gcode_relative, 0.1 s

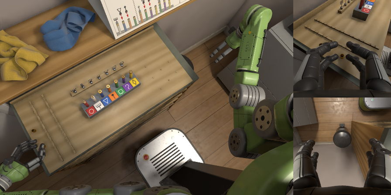R 389 -469 76, 0 0 -100, 0 100 0, 126, tips 18 -74 147, 18 74 147, -18 74 147, -18 -74 147. L 478 499 63, 41 -71 -57, -87 -50 0, 19, tips 19 17 147, 18 -18 146, -18 -17 146, -18 18 146. Base. Camera 252 188 894, 18 -21 -96, -56 -82 8

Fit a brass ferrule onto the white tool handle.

T2 G91 G1 X1.1 Y-2.5 Z-5.9 A0.0 B0.0 C0.0 S18.7
